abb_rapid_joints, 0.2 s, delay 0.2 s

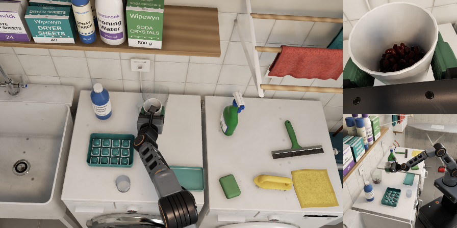R joints 24 33 92 60 -33 127, 625 -342 232, 59 -76 -26, -77 -63 10, 66. Torso joints 487. Camera 111 153 1424, 33 -39 -86, -69 -72 6
MoveAbsJ [23.5,32.7,92.4,59.6,-32.7,126.9], vmax, fine, tool0;
g_MoveTo 66.3;
Set_torso [487.2];

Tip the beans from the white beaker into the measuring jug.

MoveAbsJ [29.9,40.6,78.8,63.9,-27.3,114.4], vmax, fine, tool0;
g_MoveTo 61.4;
